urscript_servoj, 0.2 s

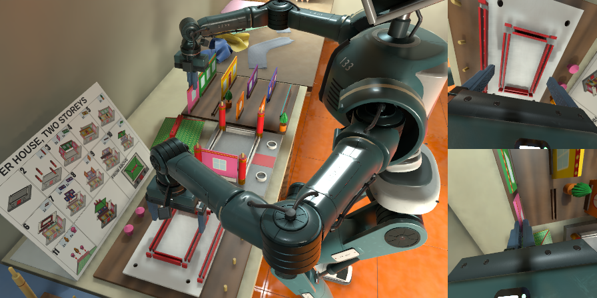R joints 90 23 -98 55 -85 84 -58, 609 -195 89, 0 1 -100, -100 1 0, 3. L joints 85 71 -93 104 -93 83 -58, 430 371 72, 0 0 -100, 100 -1 0, 110. Torso joints 302. Base. Camera 170 835 749, 23 -72 -65, -95 -30 0
servoj([1.5772, 0.4089, -1.7018, 0.9584, -1.4899, 1.4621, -1.0184]) # right
rq_move(249) # right
servoj([1.4900, 1.2429, -1.6212, 1.8130, -1.6268, 1.4515, -1.0055]) # left
rq_move(1) # left
set_torso([0.302])
set_base([0.000, 0.000, 0.0000])

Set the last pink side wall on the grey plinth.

servoj([1.5981, 0.4102, -1.6952, 0.9675, -1.4837, 1.4845, -1.0198]) # right
rq_move(254) # right
